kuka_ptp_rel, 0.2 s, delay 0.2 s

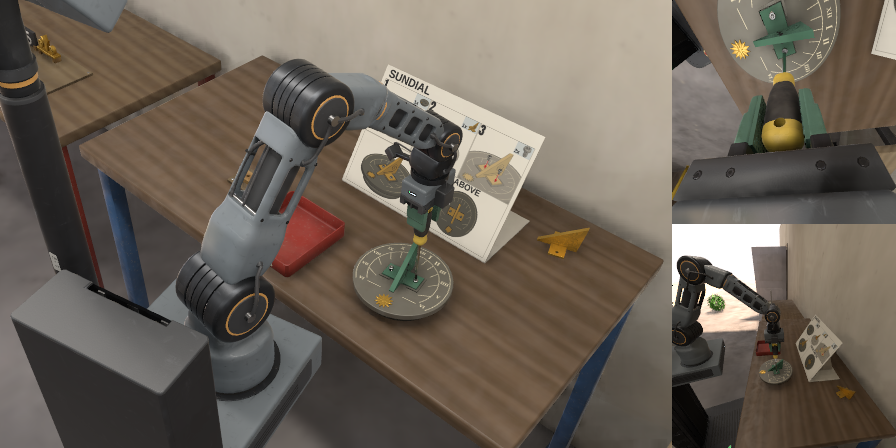R joints 21 24 105 0 51 -96, 478 -157 1061, 0 0 -100, 97 -24 0, 31. Torso joints 595. Base. Camera -531 -476 1982, 66 33 -67, 47 -88 3

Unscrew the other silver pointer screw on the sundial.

PTP_REL {A1 0.12, A2 -0.03, A3 -0.14, A4 0.06, A5 0.14, A6 24.97}
GRIP(0.7)
